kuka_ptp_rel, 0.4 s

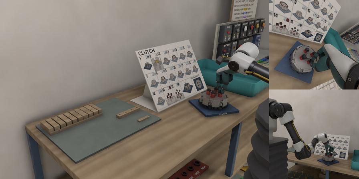R joints 6 23 101 3 -75 35, 469 -398 97, 2 0 -100, 86 -50 1, 0, tips 15 35 124, 16 56 125, 7 45 63, -10 43 56, -22 42 51. Torso joints 439. Base. Camera -14 593 512, 68 -63 -37, -68 -73 -1

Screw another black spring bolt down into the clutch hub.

PTP_REL {A1 3.76, A2 -5.97, A3 -4.31, A4 -13.57, A5 -6.47, A6 13.69}
GRIP(0.0)
